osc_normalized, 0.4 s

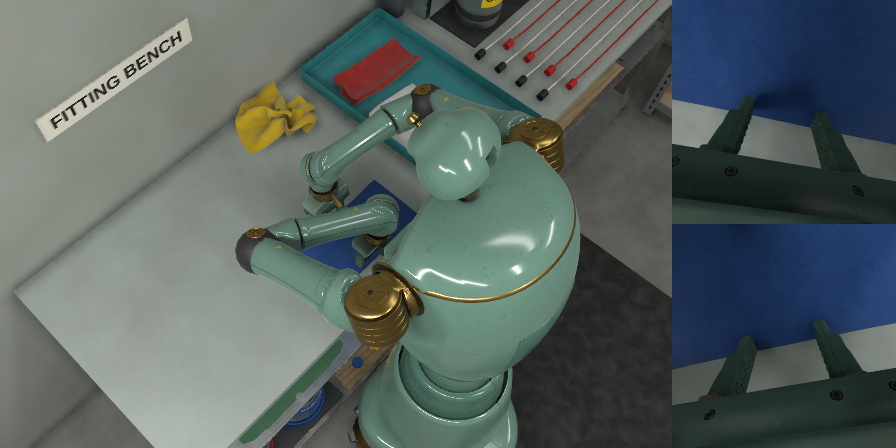R 452 9 784, -16 0 -99, 1 100 0, 60. L 321 9 785, 9 1 -100, 0 -100 -1, 59. Base. Camera -160 648 2330, 34 -36 -87, -72 -69 1

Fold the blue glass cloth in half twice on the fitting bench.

[0.005, 0.004, -0.042, -0.001, 0.000, -0.003, -0.09, -0.005, 0.002, -0.043, -0.007, 0.002, 0.000, -0.08, 0.000, 0.000, 0.000]
